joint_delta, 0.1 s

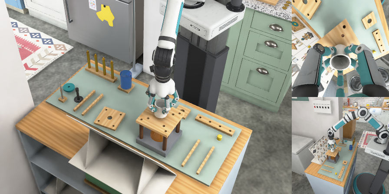R joints -31 42 87 0 51 -72, 577 318 229, 0 0 -100, -24 97 0, 49, tips 0 -31 147, 30 -9 146, 19 27 146, -20 27 147, -31 -10 146. Torso joints 878. Base. Camera 1360 1018 1333, -50 -50 -71, -72 69 2

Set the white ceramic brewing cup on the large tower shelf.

R500500506501490499485t500513495i485507494m487486492r513482491l517506493 B500500500
